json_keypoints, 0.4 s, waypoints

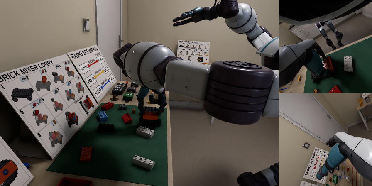R 482 -538 450, 97 7 -25, 1 -98 -22, 119, tips 21 -14 152, 30 130 154, 6 130 155. L 684 -163 67, 2 -1 -100, 100 -6 2, 32, tips 19 -22 153, 22 -94 154, 9 -54 88. Base. Camera 825 539 414, -11 -93 -35, -99 11 4
{"right": {"points": [365.8, -546.6, 479.5, 480.8, -470.6, 465.0, 482.6, -606.3, 434.6], "thumb": [21.3, -13.5, 151.9], "index": [30.0, 129.6, 153.6], "middle": [5.7, 130.3, 154.5]}, "left": {"points": [681.6, -162.3, 186.8, 710.2, -165.0, 67.5, 658.7, -161.9, 66.3], "thumb": [19.5, -22.1, 153.0], "index": [21.5, -93.6, 154.3], "middle": [8.7, -54.5, 88.0]}, "base": [0.0, 0.0, 0.000]}

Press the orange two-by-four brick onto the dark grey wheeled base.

{"right": {"points": [366.1, -546.8, 479.5, 481.2, -470.8, 465.0, 483.0, -606.4, 434.6]}, "left": {"points": [697.2, -159.2, 211.8, 729.9, -161.8, 92.6, 669.9, -158.4, 91.2], "thumb": [20.4, -15.4, 153.0], "index": [21.6, -99.9, 154.3], "middle": [8.7, -54.5, 90.9]}, "base": [0.1, 0.1, 0.000]}
